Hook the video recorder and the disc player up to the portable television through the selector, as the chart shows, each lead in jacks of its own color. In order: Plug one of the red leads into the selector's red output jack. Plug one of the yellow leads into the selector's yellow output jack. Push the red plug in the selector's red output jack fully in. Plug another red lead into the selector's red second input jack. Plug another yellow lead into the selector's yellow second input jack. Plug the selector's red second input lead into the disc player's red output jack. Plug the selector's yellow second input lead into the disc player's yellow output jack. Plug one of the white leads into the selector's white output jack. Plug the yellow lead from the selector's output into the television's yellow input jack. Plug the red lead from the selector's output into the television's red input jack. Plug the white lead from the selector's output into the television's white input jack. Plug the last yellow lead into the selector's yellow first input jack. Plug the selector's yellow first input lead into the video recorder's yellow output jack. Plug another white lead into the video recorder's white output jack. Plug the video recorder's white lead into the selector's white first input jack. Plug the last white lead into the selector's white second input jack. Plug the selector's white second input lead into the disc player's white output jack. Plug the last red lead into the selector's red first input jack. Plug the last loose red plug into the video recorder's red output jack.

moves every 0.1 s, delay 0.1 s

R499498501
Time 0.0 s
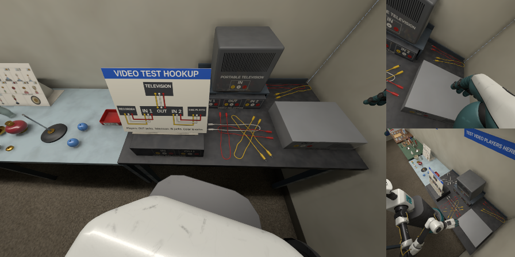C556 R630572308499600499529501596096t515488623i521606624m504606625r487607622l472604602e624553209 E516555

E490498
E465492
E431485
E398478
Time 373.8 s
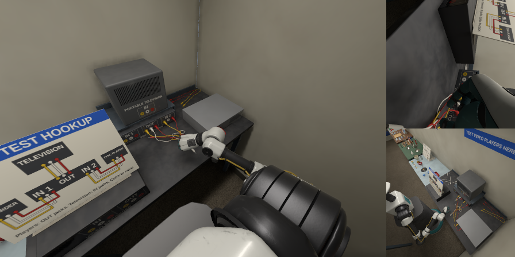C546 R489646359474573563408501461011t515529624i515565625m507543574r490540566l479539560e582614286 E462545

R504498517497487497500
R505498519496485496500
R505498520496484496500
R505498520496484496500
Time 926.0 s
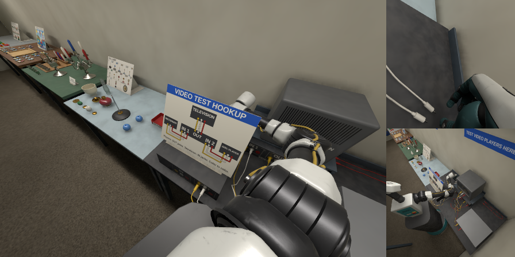C546 R569644410528596500472508596011t515529624i515565626m507543574r490541566l479539560e590584310 E462545

R501530491508496497500
R500525490507496498500
R500517492505496498500
R500512493503497499500
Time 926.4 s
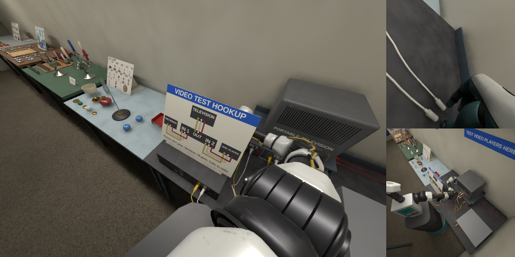C546 R570656407531594512467499594011t515529624i515565626m507543574r490541566l479539560e590592304 E462545

R499505496502498499500
hold
R499498499
hold
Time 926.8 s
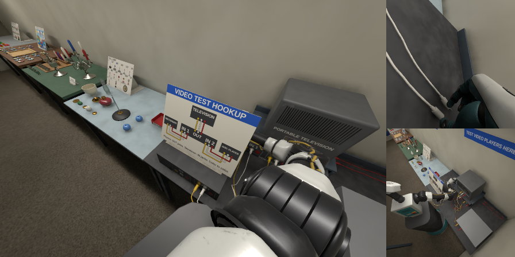C546 R570658406532594515465497594011t515529624i515565626m507543574r490541566l479539560e590594302 E462545

hold
hold
hold
R500498500
R500498501
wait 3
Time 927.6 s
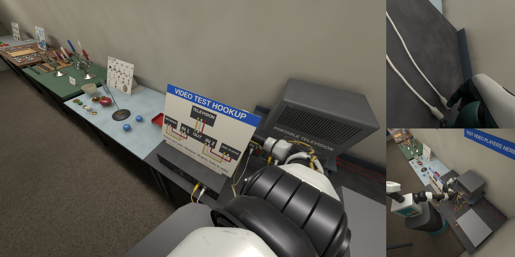C546 R570658407532594515465497594011t515529624i515565626m507543574r490541566l479539560e590595302 E462545

R499504497501501500500
R499510496501501501500
R499515496501501501500
R499513497
R499509498501500500500
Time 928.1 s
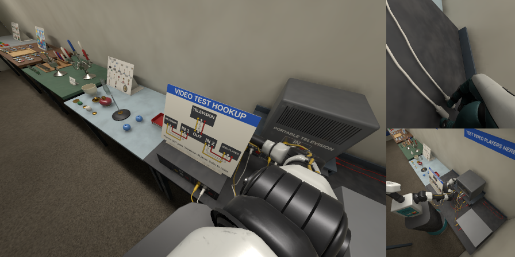C546 R570662406531594515466496594011t515529624i515565626m507543574r490541566l479539560e588598301 E462545

hold
hold
hold
Rt501505500i500494500
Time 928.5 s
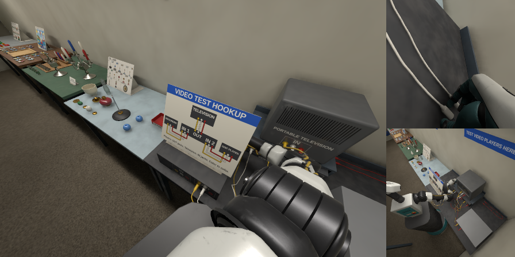C546 R570664406531594516466495594011t514528624i515565626m507543574r490541566l479539560e587600301 E462545

hold
R500500499t501505500i501493500
R500500499t501505500i501493500
Rt502505500i501493500
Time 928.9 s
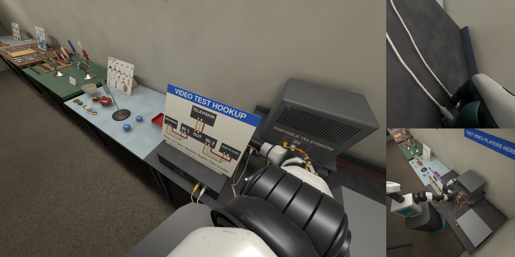C546 R570664406531594516466495594004t514532624i516558626m507543574r490541566l479539560e587600301 E462545

Rt501505500i500496500
Rt502505498i501493497
Rt502510497i502489496m500500497r500500498l500500498
Rt503514495i503486494r500500497l501500497
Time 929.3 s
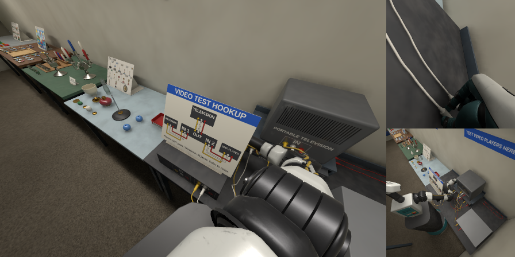C546 R570664406531594516466495594002t514533625i516554626m507543574r490541566l479539559e587600300 E462545

Ri502488495m500500497r500500497
Ri502490495m500500497r500500497l501501497
Rm500500497r500500497
hold
